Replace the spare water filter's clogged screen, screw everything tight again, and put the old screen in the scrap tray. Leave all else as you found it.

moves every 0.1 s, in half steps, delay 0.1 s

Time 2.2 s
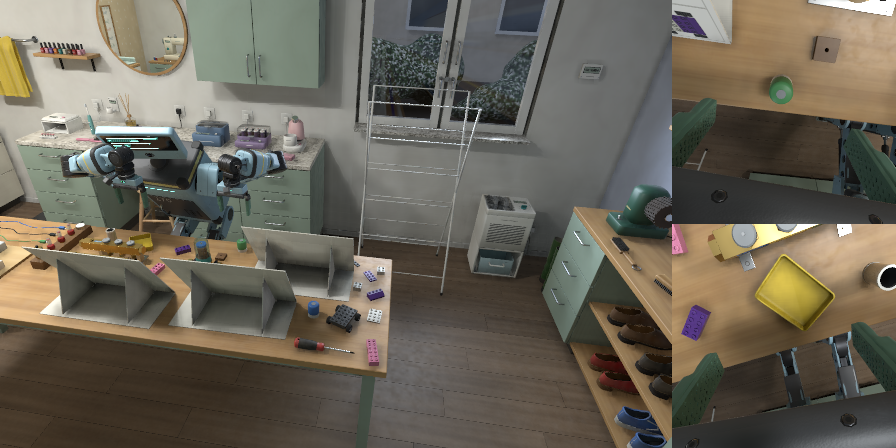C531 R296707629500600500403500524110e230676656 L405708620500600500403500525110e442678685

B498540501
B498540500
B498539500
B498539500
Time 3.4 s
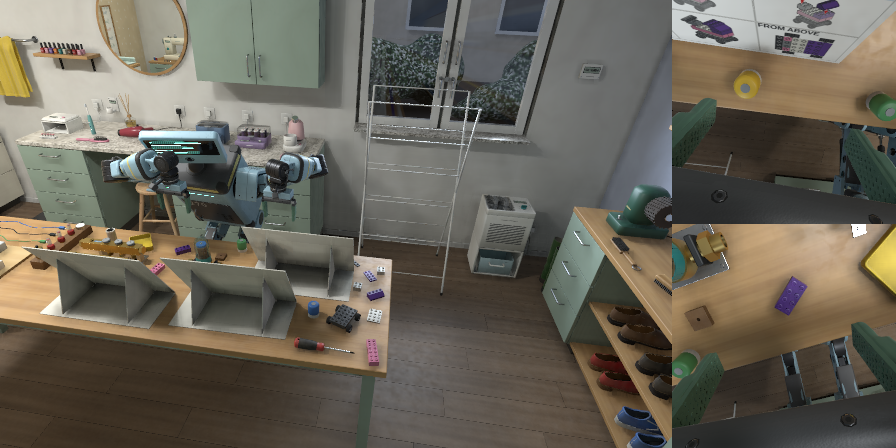C531 R341707620500600500403500524110e273676648 L450708612500600500403500524110e485678677

B499523500
B499520500
B499517500
B499515500
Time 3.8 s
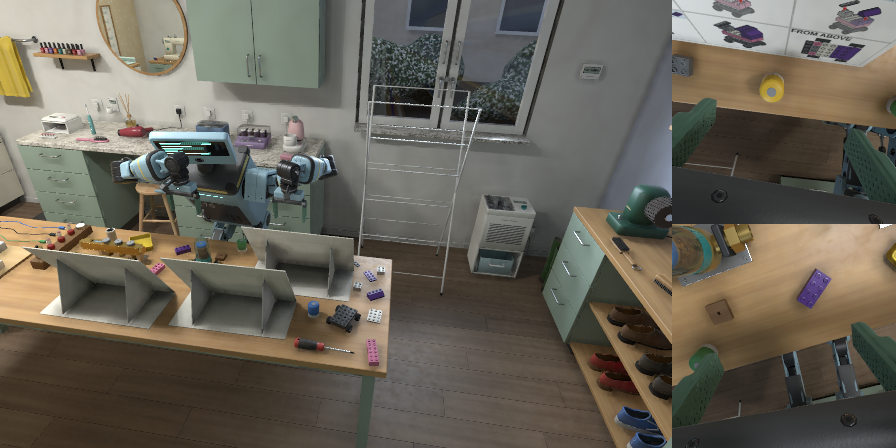C531 R351707619500600500403500524110e283676646 L460708610500600500403500524110e495678675

B499512500
B500510500
B500506500
B500503500
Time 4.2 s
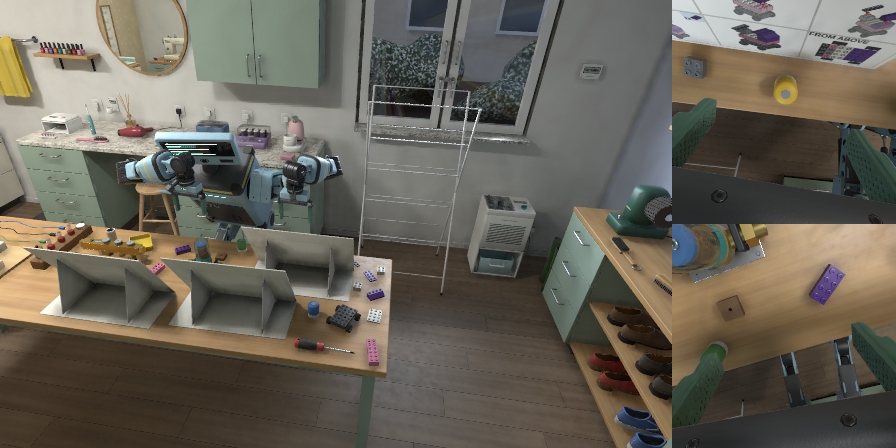C531 R357707618500600500403500524110e288676645 L465708609500600500403500524110e500678674

hold
hold
hold
hold
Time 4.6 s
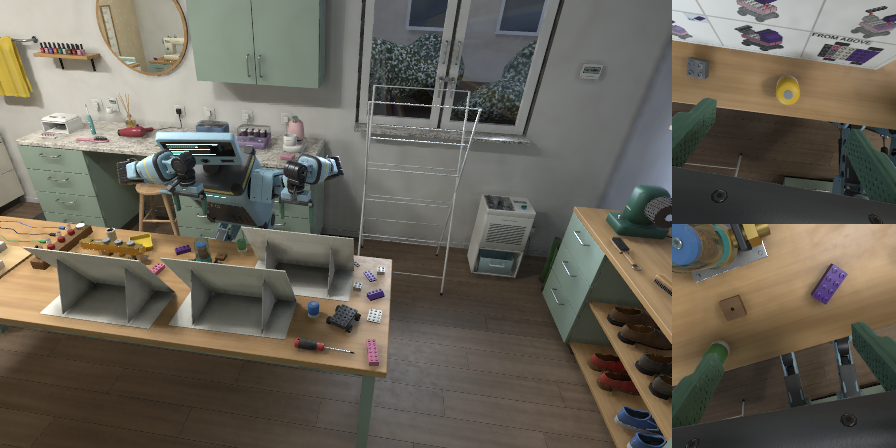C531 R357707618500600500403500524110e289676645 L466708609500600500403500524110e501678674

L505484495498494500500e491478508
L511464492496486499500
L516446487494478499500
L519436482492474500500
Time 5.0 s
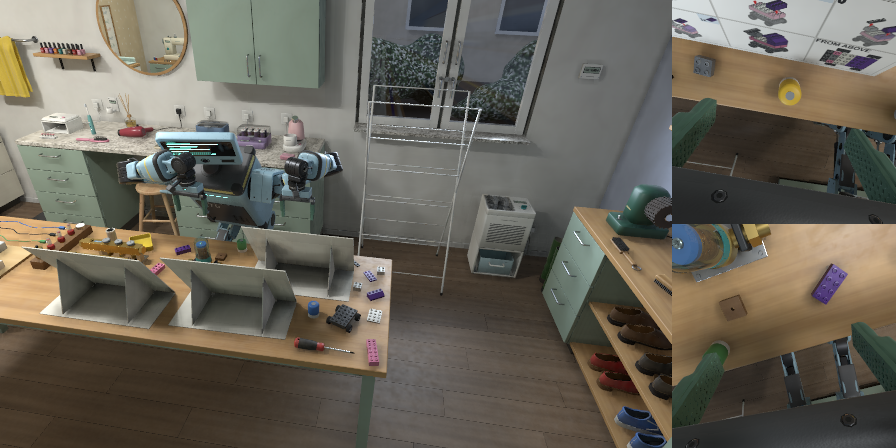C531 R357707618500600500403500524110e289676645 L467703608501600498402501517110e499674675

L520428480492474500500
L520426480491472498500
L520426480491470498500
L522426477491470498500
